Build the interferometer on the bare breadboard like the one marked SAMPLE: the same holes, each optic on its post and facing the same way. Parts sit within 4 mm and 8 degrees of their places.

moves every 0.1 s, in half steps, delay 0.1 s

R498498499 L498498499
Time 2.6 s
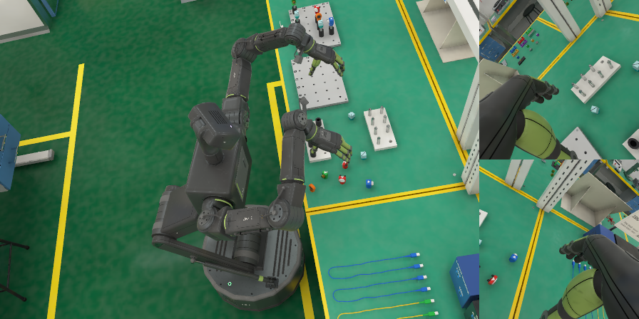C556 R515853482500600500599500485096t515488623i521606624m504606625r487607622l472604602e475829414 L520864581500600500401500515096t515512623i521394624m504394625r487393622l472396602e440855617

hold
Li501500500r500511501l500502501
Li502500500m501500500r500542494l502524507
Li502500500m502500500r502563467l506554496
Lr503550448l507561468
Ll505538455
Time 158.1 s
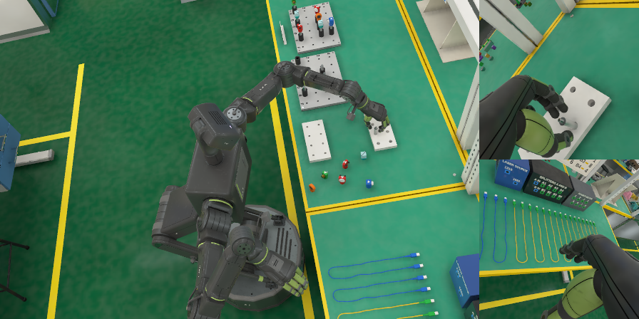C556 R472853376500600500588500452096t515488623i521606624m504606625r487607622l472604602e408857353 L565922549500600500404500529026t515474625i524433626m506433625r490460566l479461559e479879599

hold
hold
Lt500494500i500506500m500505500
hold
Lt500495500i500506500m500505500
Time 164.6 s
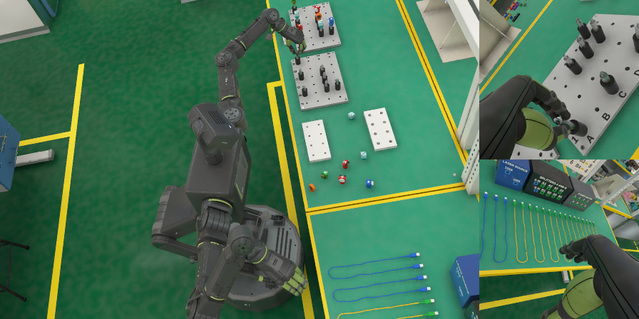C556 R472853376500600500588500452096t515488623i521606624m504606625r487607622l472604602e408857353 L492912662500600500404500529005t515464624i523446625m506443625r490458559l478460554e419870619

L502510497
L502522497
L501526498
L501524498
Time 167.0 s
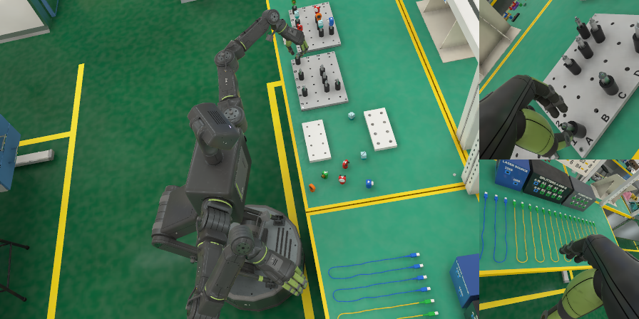C556 R472853376500600500588500452096t515488623i521606624m504606625r487607622l472604602e408857353 L493912661500600500405500530025t515473625i524433625m506433625r490459564l478460558e419870619

L551466421500516500500
L558486411500520500500r500501501
L560498405500522500500
L559500407500520500500
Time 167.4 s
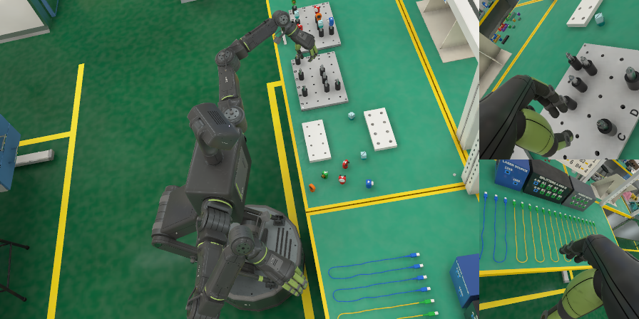C556 R472853376500600500588500452096t515488623i521606624m504606625r487607622l472604602e408857353 L505906641500600500410500544025t515473625i524433625m506433625r490460566l479461559e421869619

L560502405500520500500
L561502403500520500500
L559502402499520502500
L556502403498520499500
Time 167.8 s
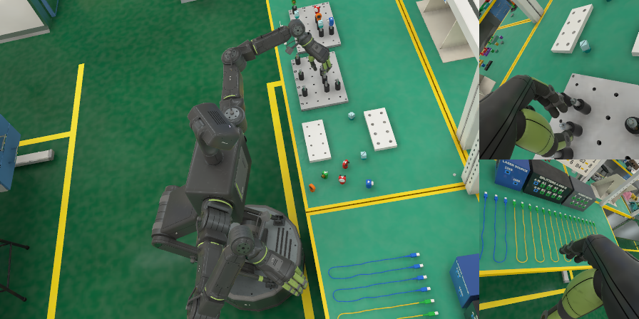C556 R472853376500600500588500452096t515488623i521606624m504606625r487607622l472604602e408857353 L518907620499600500418499558025t515473625i524433625m506433625r490460566l479461559e430869619

L555502404498520499500
L554500406500520500500
L554500406500520500500
L553500407500520500500
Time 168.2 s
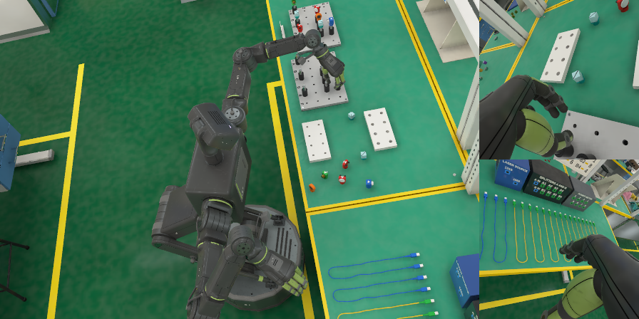C556 R472853376500600500588500452096t515488623i521606624m504606625r487607622l472604602e408857353 L531907599500600500428499570025t515473625i524433625m506433625r490460566l479461559e442870618

L552506409498520499500
L551516413498518499500
L544536426500516500500e556504481
L534554443500512500500e543504485
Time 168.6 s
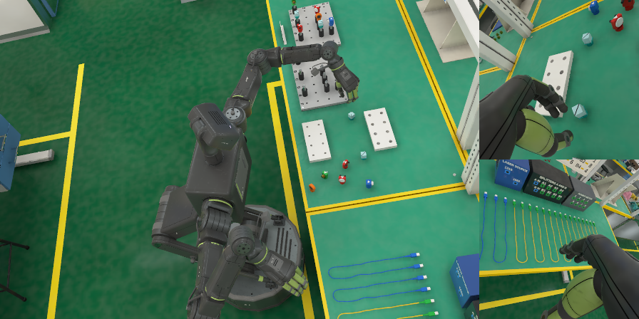C556 R472853376500600500588500452096t515488623i521606624m504606625r487607622l472604602e408857353 L542912580499600500439500579025t515473625i524433625m506433625r490460566l479461559e457872614

L519552467500508497500
L505540486
L498520496500500500500
hold
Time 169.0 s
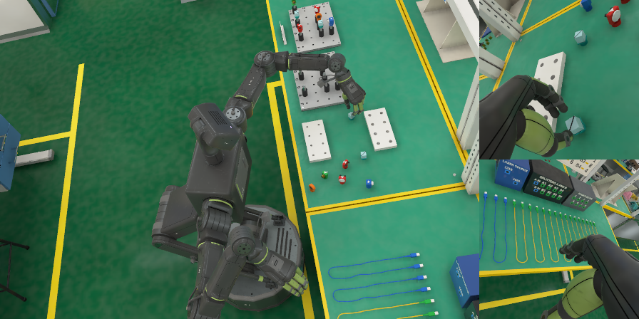C556 R472853376500600500588500452096t515488623i521606624m504606625r487607622l472604602e408857353 L544921576500600500442500581025t515473625i524433625m506433625r490460566l479461559e460873612

hold
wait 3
L497500500
hold
hold
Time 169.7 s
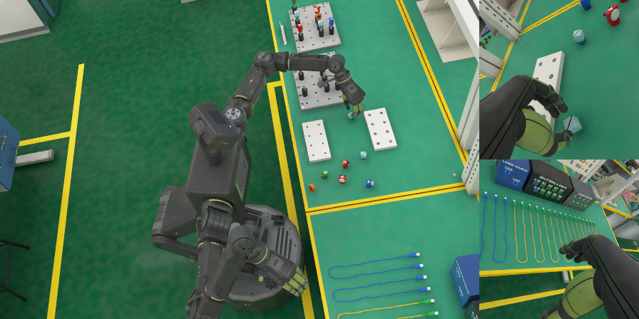C556 R472853376500600500588500452096t515488623i521606624m504606625r487607622l472604602e408857353 L544921576500600500441500581025t515473625i524433625m506433625r490460566l479461559e459873612

hold
Lt500501500i500498500m500501499
Lt500509501i499489502m499509494
Lt500523502i497475502m499519478
Lt500533499i493468499m500520463
L500498500t501529497i493474496m501511461
